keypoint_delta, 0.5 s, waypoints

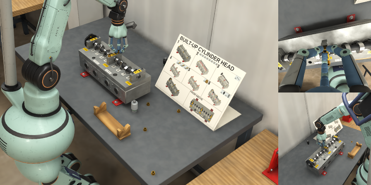R -94 981 1574, 0 100 1, -5 1 -100, 9, tips 0 -12 147, 12 7 147, -11 6 146. Base. Camera 1988, 1 62 78, 100 -1 0

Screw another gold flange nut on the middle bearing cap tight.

R500500500475500499525500500t500496500i503502500m496502500 B500500500
